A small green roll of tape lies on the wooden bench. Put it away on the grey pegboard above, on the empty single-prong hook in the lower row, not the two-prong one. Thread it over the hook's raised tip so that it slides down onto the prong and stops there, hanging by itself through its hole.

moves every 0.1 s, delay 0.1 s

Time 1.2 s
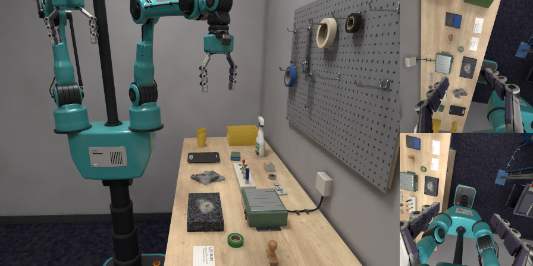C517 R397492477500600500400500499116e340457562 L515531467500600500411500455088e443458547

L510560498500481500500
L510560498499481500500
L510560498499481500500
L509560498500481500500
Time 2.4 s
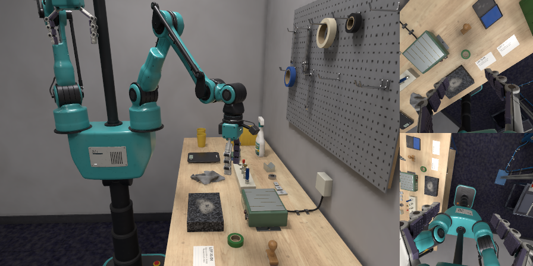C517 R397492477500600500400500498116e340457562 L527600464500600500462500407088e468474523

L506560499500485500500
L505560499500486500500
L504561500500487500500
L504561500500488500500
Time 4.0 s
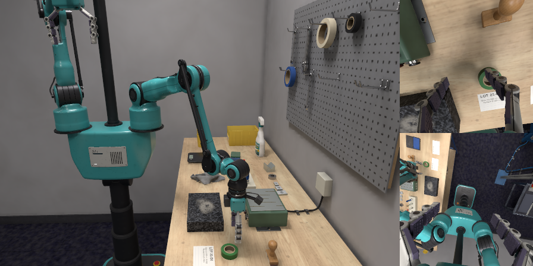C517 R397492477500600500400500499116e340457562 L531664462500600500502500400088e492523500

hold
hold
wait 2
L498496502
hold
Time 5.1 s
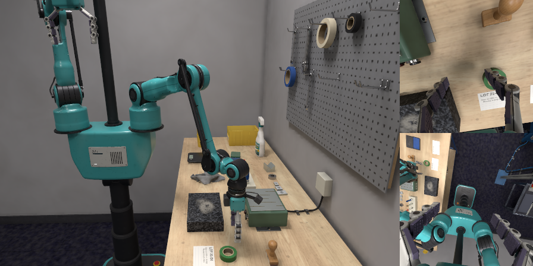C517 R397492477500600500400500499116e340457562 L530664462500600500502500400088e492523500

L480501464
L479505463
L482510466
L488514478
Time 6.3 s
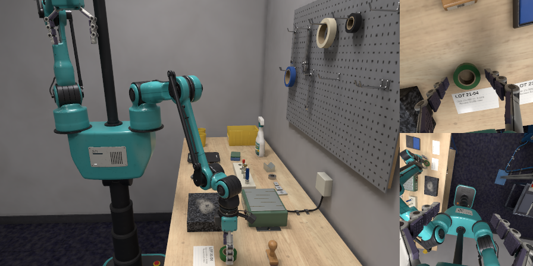C517 R397492477500600500400500499116e340457562 L521671444500600500502500400088e485532492

hold
hold
L499497501
L499491501
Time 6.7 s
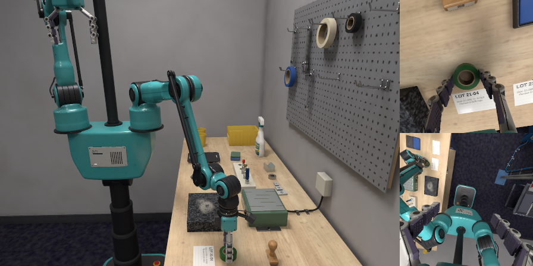C517 R397492477500600500400500499116e340457562 L521671444501600500502500400060e485532491

L499482501
L499468501
L500456502
L503446506500500497500
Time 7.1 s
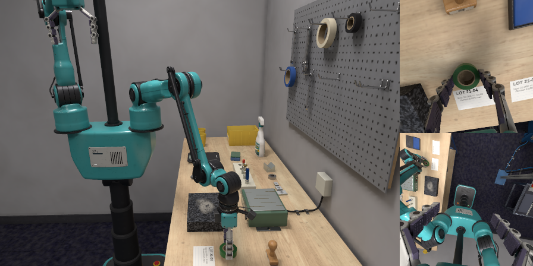C517 R397492477500600500400500498116e340457562 L521666444501600500502500400060e484527492

L507440510500500495500
L512438514500500492500
L515439518500500490500
L519441522500500488500
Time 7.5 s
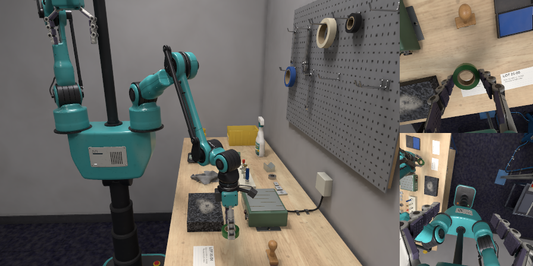C517 R397492477500600500400500499116e340457562 L524646447506600500502500400060e481509497

L522442524500501487500
L524443525500501486500
L524443526500500485500
L524443526500500484500
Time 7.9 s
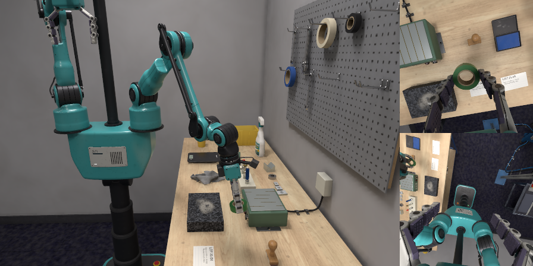C517 R397492477500600500400500499116e340457562 L532625455520598500501500400060e476491506

L524443526500500484500
L524443526500500485500
L524443526500500485500
L524443526501500485500
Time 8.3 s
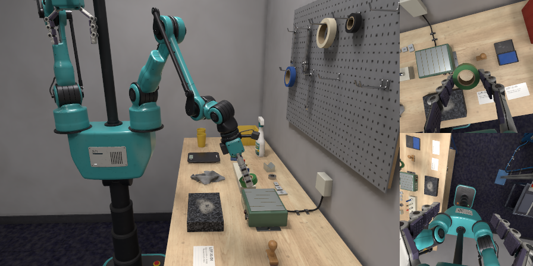C517 R397492477500600500400500499116e340457562 L540605464538593500501500400060e469478517

L524443526501500484500
L524443526500500484500
L524442526500500484500
L524442526500500484500
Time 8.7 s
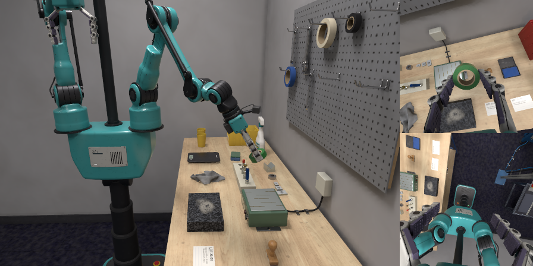C517 R397492477500600500400500499116e340457562 L549585473553585500501500400060e461468529

L524442526500500484500
L524442526500499484500
L524442526500499484500
L524442526500500484500
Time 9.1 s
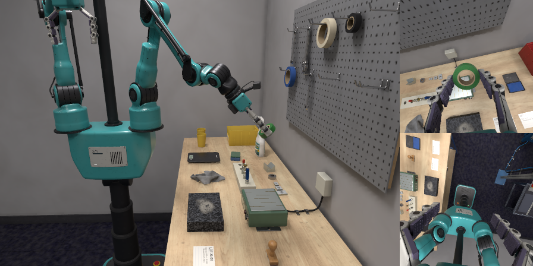C517 R397492477500600500400500499116e340457562 L558565482568574500501500400060e453462540

L524442526500500484500
L523442526500500484500
L523442526500500484500
L524442526501500484500
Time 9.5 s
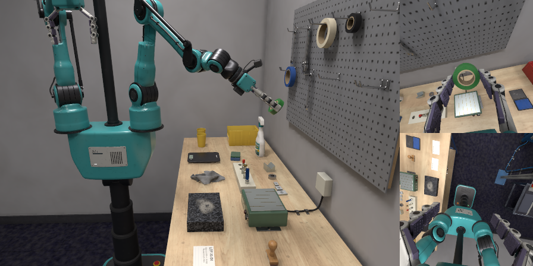C517 R397492477500600500400500499116e340456562 L567545491580560500501500400060e445458549

L525442526501500484500
L529444524500500484500
L533447520500500485500
L537453515500499486500
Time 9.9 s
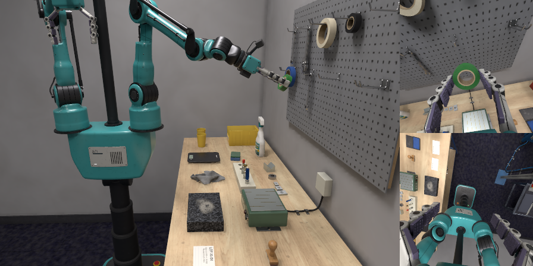C517 R397492477500600500400500499116e340456562 L576525499589545500500500400060e439457555

L538461511500499487500
L533471506500500490500
L526480504500500492500
L516487502
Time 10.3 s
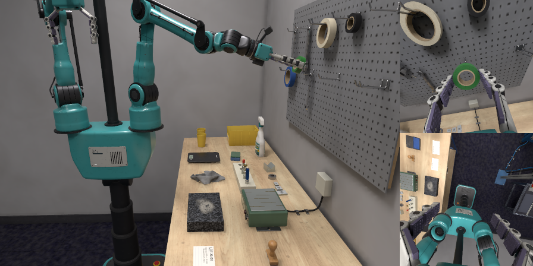C517 R397492477500600500400500499116e340456562 L589511503595532501501500400060e442457554

L509492502500500497500
L503495502
hold
hold
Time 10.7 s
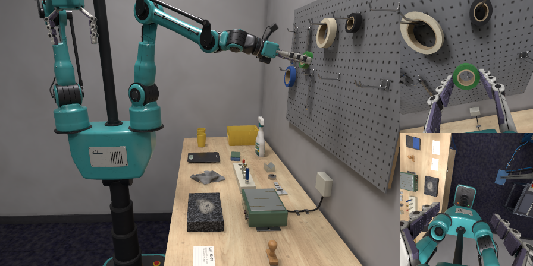C517 R397492477500600500400500499116e340457562 L594508504596528501501500400060e445458553

hold
L503503501
L507510502
L513518503
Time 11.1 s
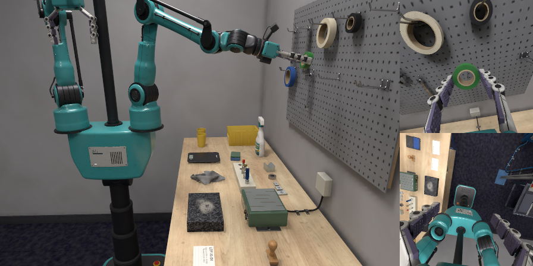C517 R397492477500600500400500498116e340456562 L595509504596527501501500400060e446458552

L518523503
L520524504
L521521504
L520515503
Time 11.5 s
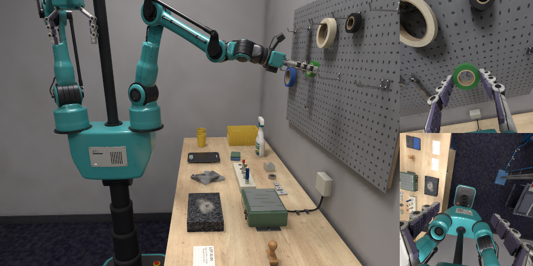C517 R397492477500600500400500498116e340457562 L602518504596527501501500400060e453460549

L519510502500500500500
L518507502500500498500
L517506502500500496500
L516506502500500493500
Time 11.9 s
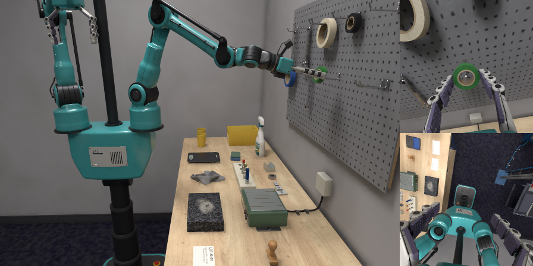C517 R397492477500600500400500499116e340457562 L610523505597526501501500400060e461463546

L515507501500500490500
L512509501500500489500
L509510501500500489500
L505509502500500491500
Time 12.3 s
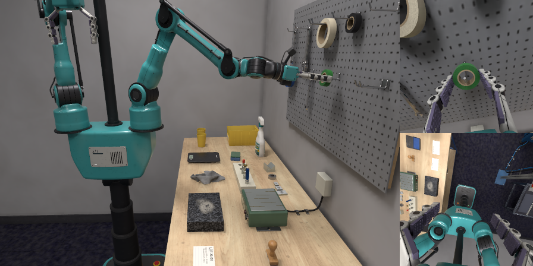C517 R397492477500600500400500499116e340457562 L616526504599514501501500400060e469467543

L502508502500500493500
L500504502
hold
hold
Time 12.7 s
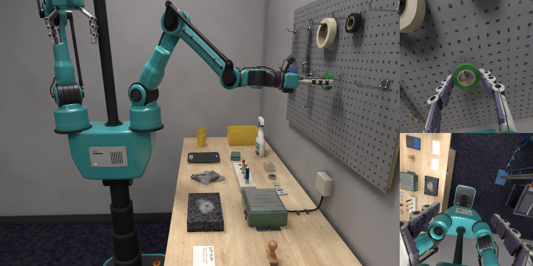C517 R397492477500600500400500499116e340457562 L617530505600506501501500400060e474470541

hold
hold
L499498501500500500524
hold
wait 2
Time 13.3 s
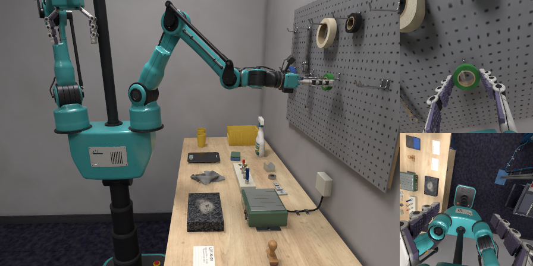C517 R397492477500600500400500499116e340457562 L617530505600507501501500400068e474470541

hold
hold
L497498502
L491497502
L482496501
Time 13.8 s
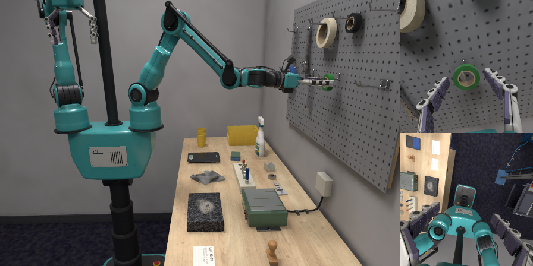C517 R397492477500600500400500499116e340457562 L617530505600507501501500400085e474470541

L470495501
L460495501
L451494501
L447494501
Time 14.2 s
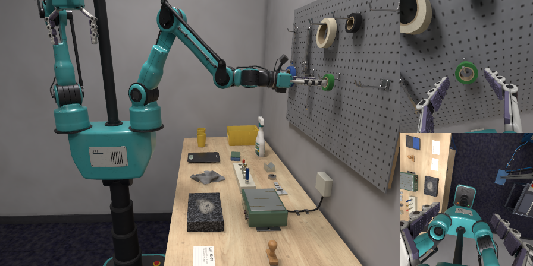C517 R397492477500600500400500499116e340457562 L608529504600507501501500400085e469467542

L450495501
L457495501
L467496501
L476497501
